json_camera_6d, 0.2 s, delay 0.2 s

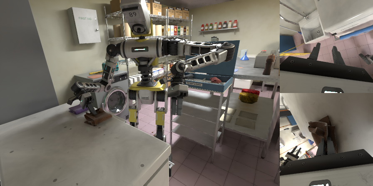R -275 124 835, 59 77 -25, -44 57 70, 7. L 165 89 634, -10 99 -14, -22 12 97, 40. Base. Camera 1266, -6 -94 -34
{"right": {"position": [-0.275, 0.124, 0.835], "rotation": [-0.676, 0.299, -0.674, -0.443, 0.566, 0.695], "gripper": 0.007}, "left": {"position": [0.165, 0.089, 0.634], "rotation": [-0.972, -0.123, -0.202, -0.216, 0.115, 0.970], "gripper": 0.040}, "base": [0.000, 0.000, 0.000]}

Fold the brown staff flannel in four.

{"right": {"position": [-0.275, 0.124, 0.837], "rotation": [-0.683, 0.292, -0.670, -0.437, 0.571, 0.695], "gripper": 0.006}, "left": {"position": [0.165, 0.089, 0.634], "rotation": [-0.972, -0.122, -0.202, -0.217, 0.117, 0.969], "gripper": 0.040}, "base": [0.000, 0.000, 0.000]}
